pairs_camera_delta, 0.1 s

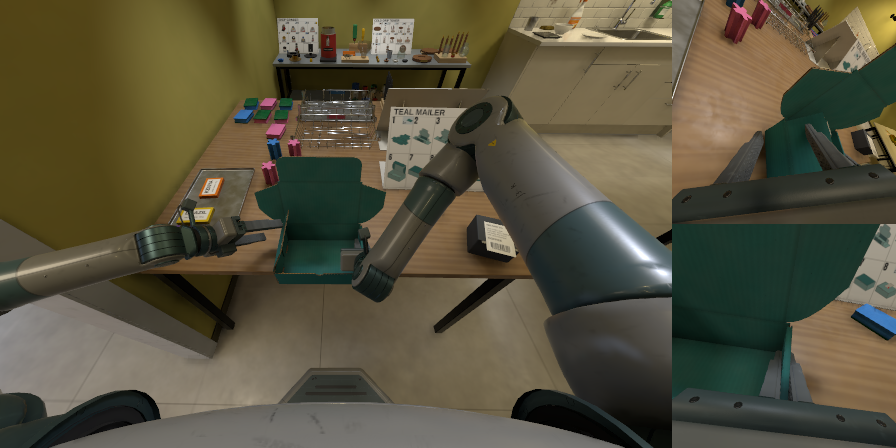R 77 62 717, 0 -21 98, 100 0 0, 9. L -194 20 652, 57 -9 82, 71 -45 -54, 77. Base. Head 0 50. Camera 1399, 0 -64 -77

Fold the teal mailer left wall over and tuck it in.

R: position x=-1 y=+2 z=+2 rotation rx=-0.1 ry=-0.4 rz=-0.4 grip=-9 | L: position x=+15 y=+2 z=+8 rotation rx=+3.2 ry=-1.8 rz=-2.7 grip=+1
